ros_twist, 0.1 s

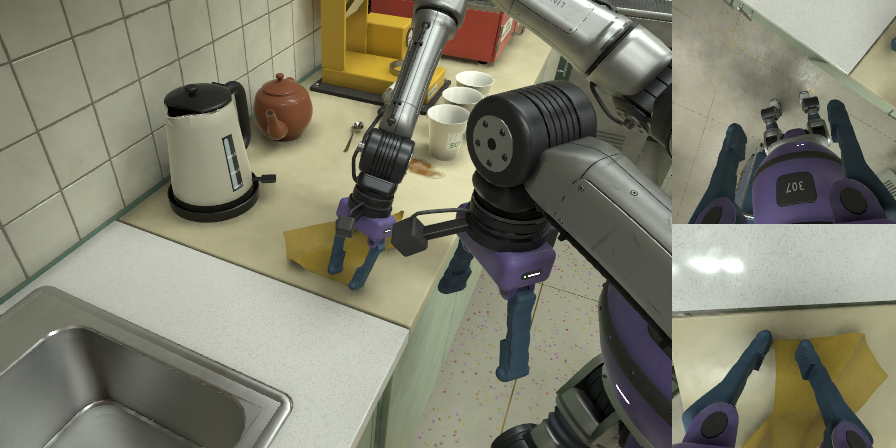R 473 -347 20, 33 11 -94, 46 -89 5, 32. L 443 -40 224, 0 0 -100, 0 -100 0, 100. Camera 687 244 623, -25 -74 -62, -95 31 0

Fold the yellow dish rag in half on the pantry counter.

right_twist: {linear: {x: 0.003, y: 0.004, z: -0.009}, angular: {x: 0.00, y: 0.00, z: 0.00}}
right_gripper: {position: 0.032}
left_twist: {linear: {x: 0.000, y: 0.000, z: 0.000}, angular: {x: 0.00, y: 0.00, z: 0.00}}
left_gripper: {position: 0.100}
